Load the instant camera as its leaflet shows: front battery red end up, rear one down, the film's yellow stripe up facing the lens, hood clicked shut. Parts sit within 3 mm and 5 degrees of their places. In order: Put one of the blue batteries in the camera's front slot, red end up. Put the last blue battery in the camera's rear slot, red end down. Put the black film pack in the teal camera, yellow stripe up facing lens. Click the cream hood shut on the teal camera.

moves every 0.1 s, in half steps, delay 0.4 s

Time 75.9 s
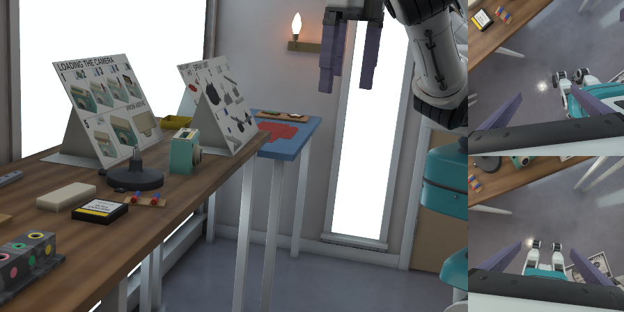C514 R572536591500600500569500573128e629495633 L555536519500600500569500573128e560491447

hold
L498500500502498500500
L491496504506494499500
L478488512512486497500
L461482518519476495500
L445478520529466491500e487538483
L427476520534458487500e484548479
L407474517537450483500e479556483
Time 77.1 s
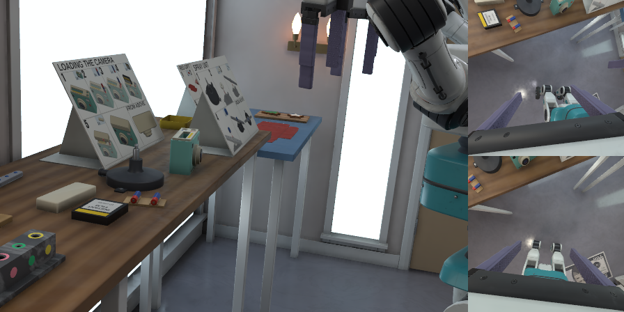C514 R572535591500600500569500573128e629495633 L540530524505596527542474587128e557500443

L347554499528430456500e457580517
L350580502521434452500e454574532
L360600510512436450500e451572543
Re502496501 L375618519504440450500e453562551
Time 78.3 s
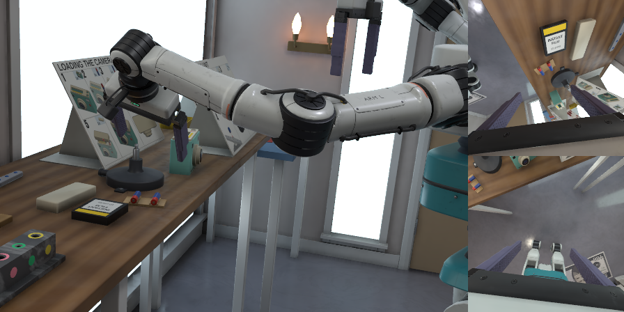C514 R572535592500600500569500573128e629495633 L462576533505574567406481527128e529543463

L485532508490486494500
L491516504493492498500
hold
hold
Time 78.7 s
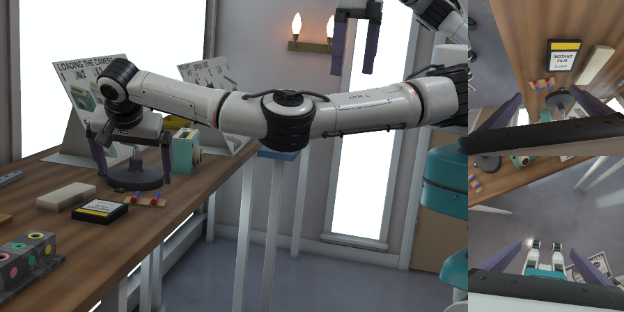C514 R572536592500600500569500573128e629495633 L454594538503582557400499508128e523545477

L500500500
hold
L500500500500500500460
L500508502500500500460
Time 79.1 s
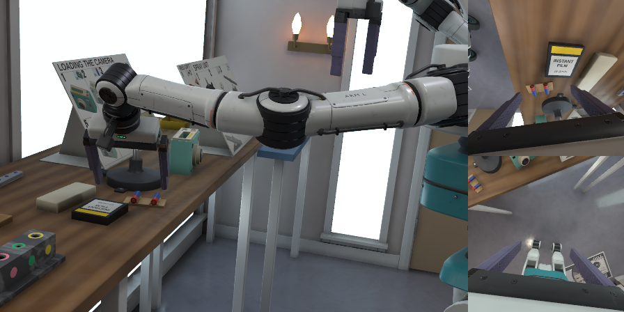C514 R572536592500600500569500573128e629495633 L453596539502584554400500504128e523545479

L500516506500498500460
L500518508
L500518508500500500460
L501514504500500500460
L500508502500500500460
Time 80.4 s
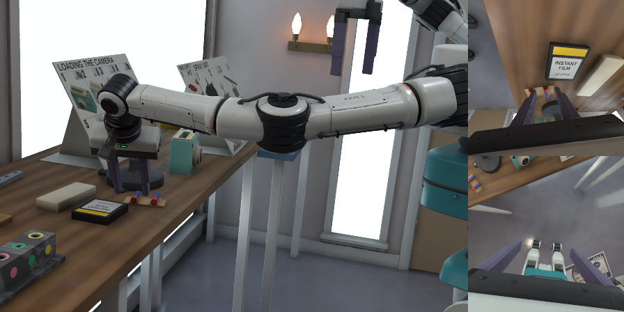C514 R572536592500600500569500573128e629495633 L453601540502584554400500503040e523547480

L499512504
L500524508502502500500
L500530510
L500528508
L502520508
L501514504
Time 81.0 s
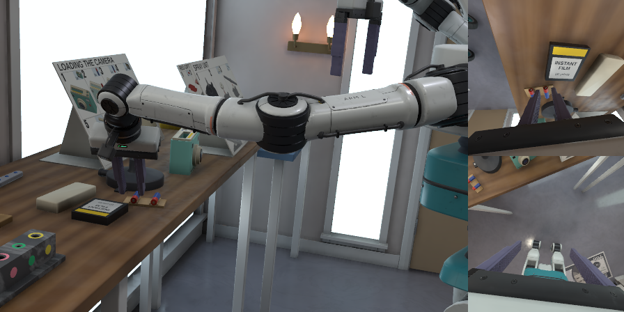C514 R572536591500600500569500573128e629495633 L453601541502584554400500503029e523547480

L500508502
hold
hold
L500500500500500500495
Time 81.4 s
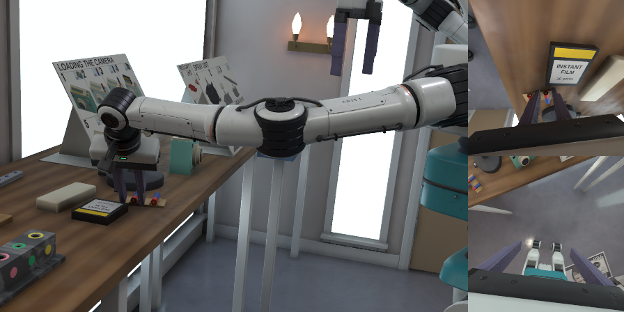C514 R572536592500600500569500573128e629495633 L453607543503584555400500504029e523549482

hold
hold
L500500500500500500495
hold
L500500500500500500495
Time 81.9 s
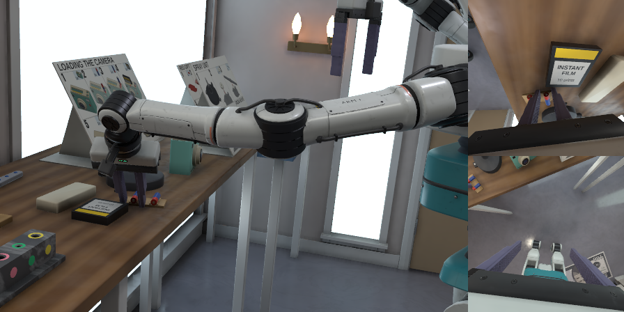C514 R572536592500600500569500573128e629495633 L453608543503584555400500504029e523550482

hold
L500498500500500500495
hold
L500500500500500500496
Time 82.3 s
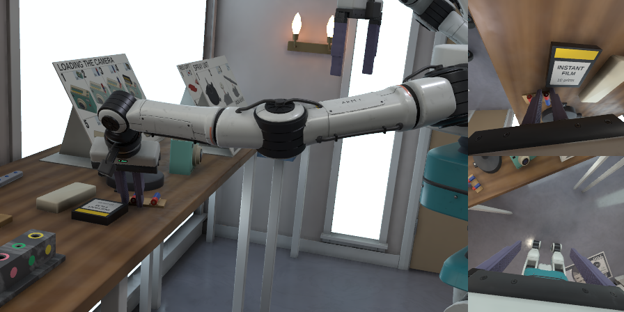C514 R572536592500600500569500573128e629495633 L453608543503584555400500504020e523550482

hold
L500500500500500500496
hold
hold
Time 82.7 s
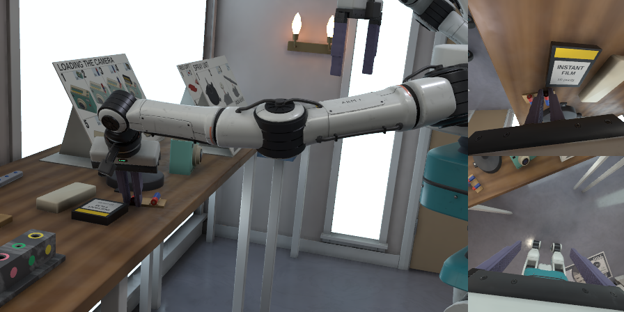C514 R572536592500600500569500573128e629495633 L453608543503584555400500504013e523550482

L500486500
L500470500499500502500
L500456500494506508500
L501448504488514511500
L503444514483520515500
L506446523482522519500
L508452531480524519500
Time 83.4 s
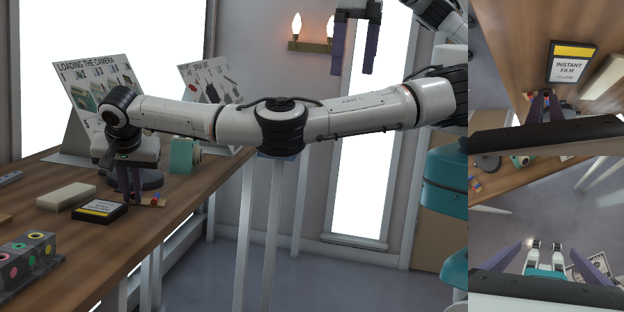C514 R572536592500600500569500573128e629495633 L453605543502584554400500504013e523548481

L510456539480524519500
L511460545480524519500
L512464547482524519500
L513468550482526519500
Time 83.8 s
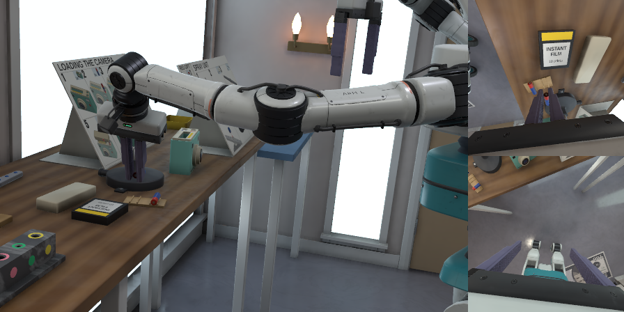C514 R572536592500600500569500573128e629495633 L454593546498590545402489518013e522543482

L511470553483526521500
L511472553483526521500
L512474555483526521500
L512476557484524520500
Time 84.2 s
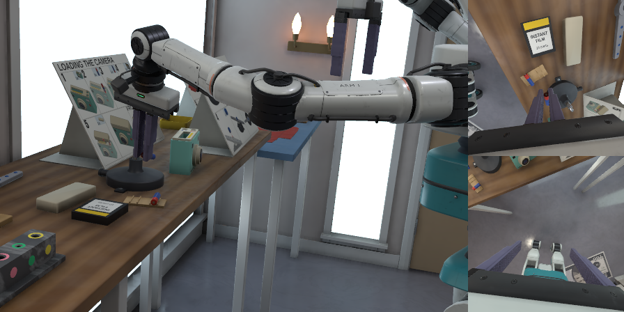C514 R572536592500600500569500573128e629495633 L456584555492595532410479538013e520539489

L512476557484524520500
L512478557484526520500
L513478559484526520500
L513482561484526520500
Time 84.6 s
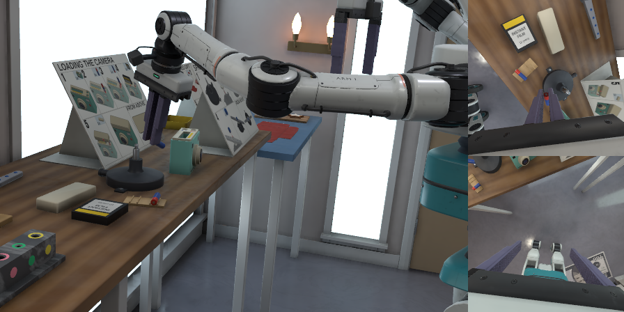C514 R572536591500600500569500573128e629495633 L459577568480596520426472561013e519534501

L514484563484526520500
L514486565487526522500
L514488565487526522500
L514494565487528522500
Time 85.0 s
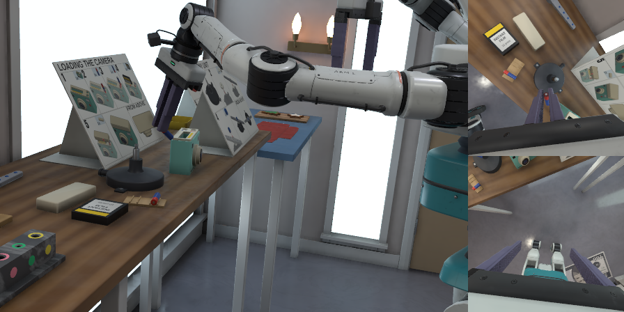C514 R572536592500600500569500573128e629495633 L462573579470594514441470575013e519532508

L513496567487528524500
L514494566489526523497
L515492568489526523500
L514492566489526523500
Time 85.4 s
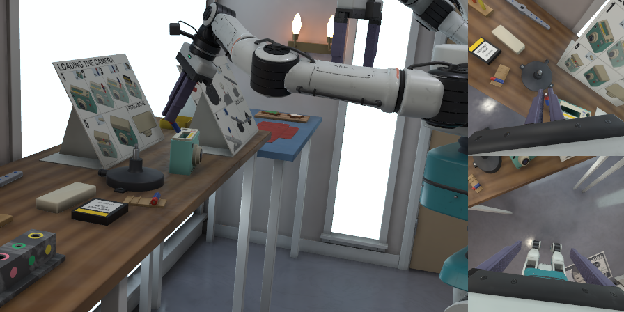C514 R572536592500600500569500573128e629495633 L465570593458590511463472588013e521529519

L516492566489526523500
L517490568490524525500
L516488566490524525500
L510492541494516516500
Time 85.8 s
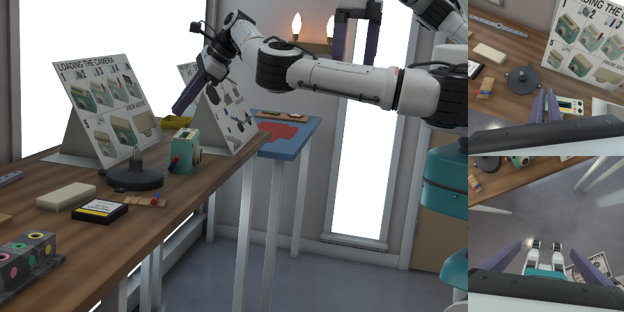C514 R572536592500600500569500573128e629495633 L468569608445582513487476596008e524528528

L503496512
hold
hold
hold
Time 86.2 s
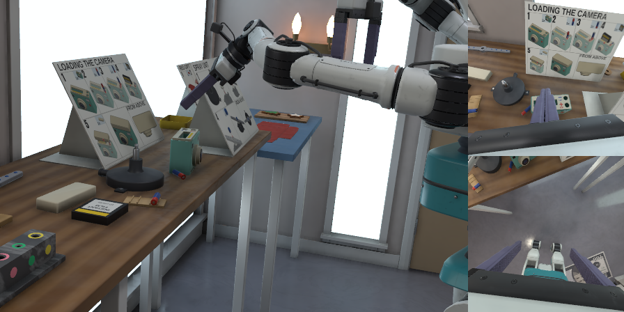C514 R572536592500600500569500573128e629495633 L472566623433572518509484598000e528528537

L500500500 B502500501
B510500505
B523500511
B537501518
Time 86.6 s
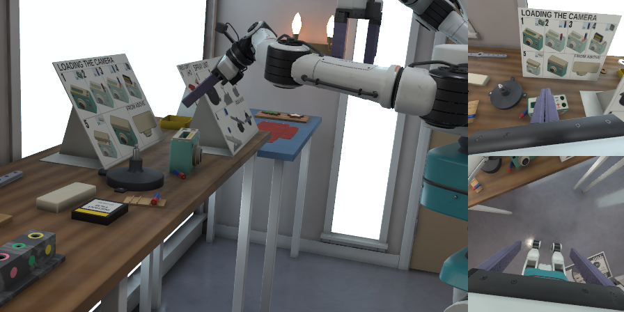C514 R572536592500600500569500573128e629495633 L472566624432571519512485598000e528528537

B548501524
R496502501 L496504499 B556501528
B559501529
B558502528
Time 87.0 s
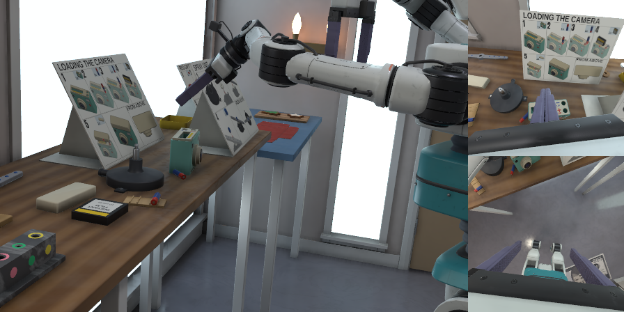C514 R567535594499600500567500574128e624495636 L466565625431570518510484598000e525528539

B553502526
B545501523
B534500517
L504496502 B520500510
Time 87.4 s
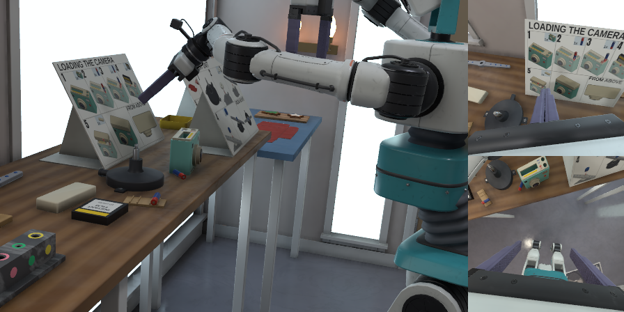C514 R543536604500600500560500580128e599495649 L439566625430571512501485599000e507528544

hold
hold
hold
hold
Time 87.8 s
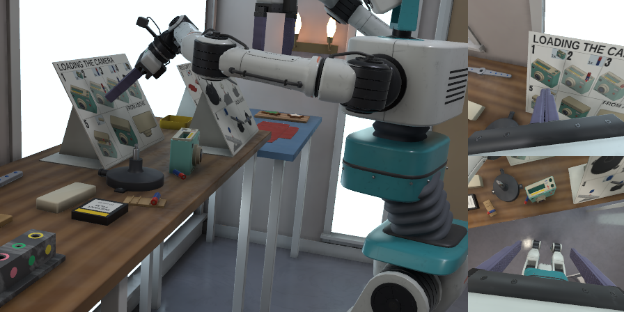C514 R525536609500600500555500583128e575495659 L420566624430571507495485599000e492528548

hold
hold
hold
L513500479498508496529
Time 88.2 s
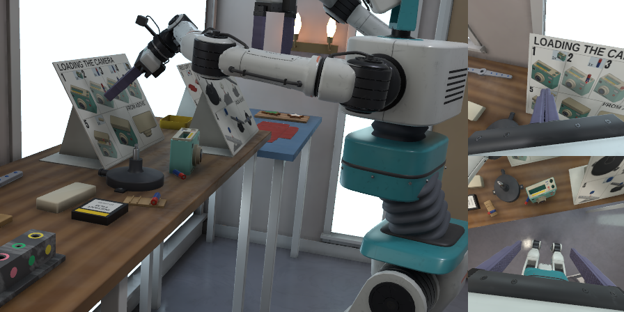C514 R525535609500600500555500583128e574495660 L421566624430571507495485599000e491527548

L527500458495516492500
L542496437493524488500
L555498424491532487500
L563502421489534485500
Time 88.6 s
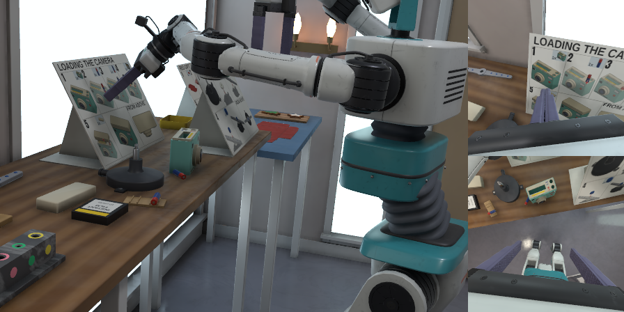C514 R525536609500600500555500583128e574495660 L421566624430571508495485599000e491528548

L567506427489534483500
L576514440487534485500
L583524456487534485500
L584536474487534485500
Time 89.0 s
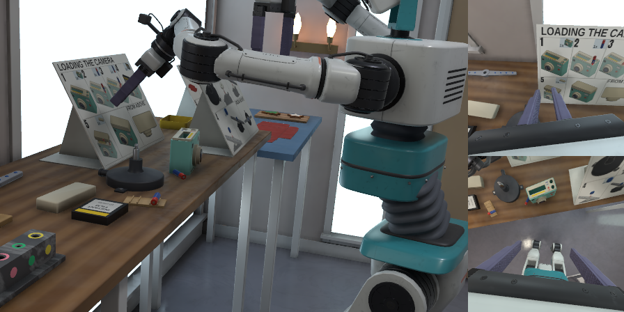C514 R525536609500600500555500583128e574495660 L430566609438577517514490598029e487527529

L583546486487536485500
L582552494487536485500
L576552499487534485500
L572554503485534485500
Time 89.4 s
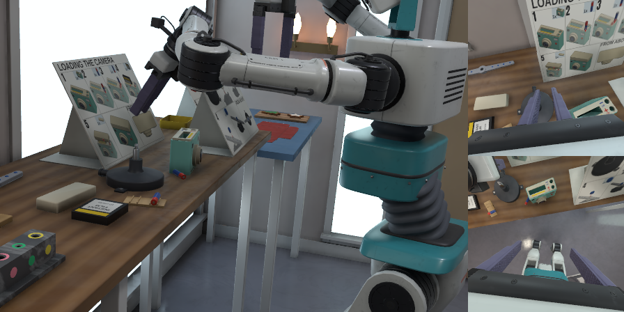C514 R525536609500600500555500583128e574495660 L449571597454585524541497591029e488529508

L566560503485534487500
L554566504487534487500
L542570503487532487500
L524560504489526489500
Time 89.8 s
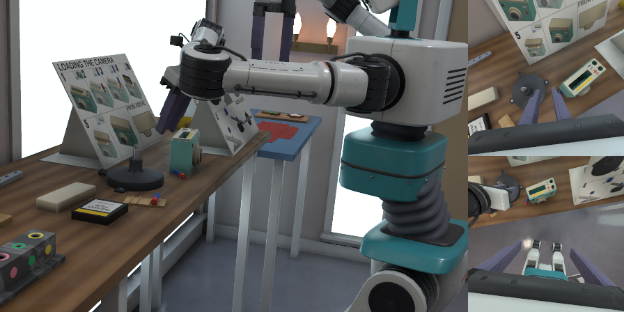C514 R525536609500600500555500583128e574495660 L466582597470592525564500577029e489532505

L510546503491520491500
L502530502496512496500
L500518502498504498500
L500508500
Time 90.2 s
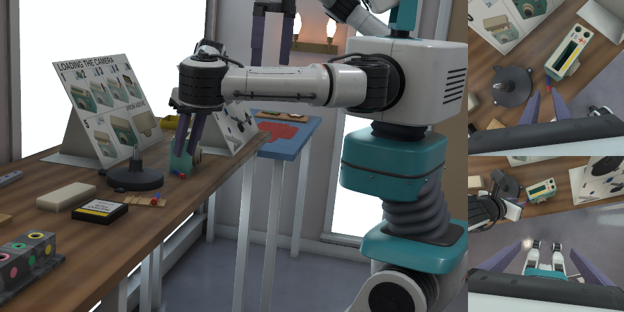C514 R525536609500600500555500583128e574495660 L475595597482596522579500561029e488536507

L500502500500500500500
hold
hold
L498512502
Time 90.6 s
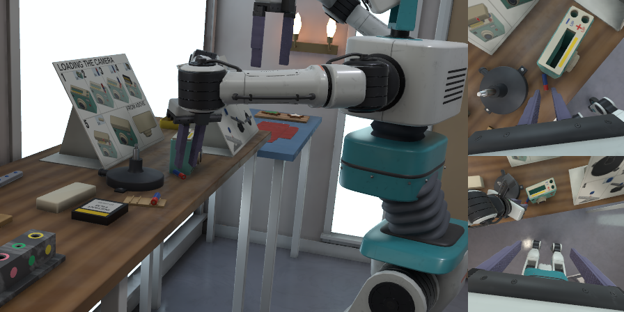C514 R525536609500600500555500583128e574495660 L476601598487597520583500555029e488538509

L496526504
L496532504
L498530502
L500522502
L498514502
